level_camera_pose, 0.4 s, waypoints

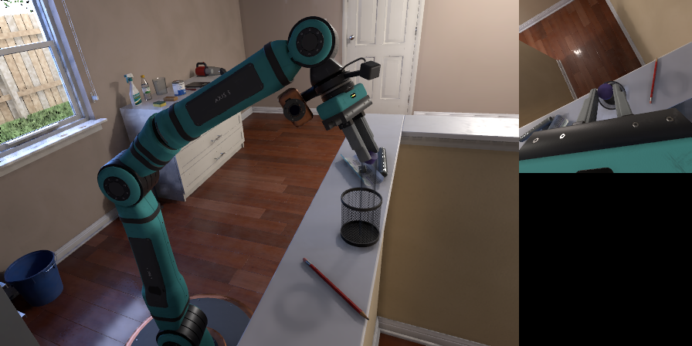R 177 282 577, 39 87 -32, -63 0 -78, 27. Camera 1605, -5 47 88, 99 11 0
R544571394539587468437500422027

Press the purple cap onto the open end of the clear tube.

R544571394539587469437500422042
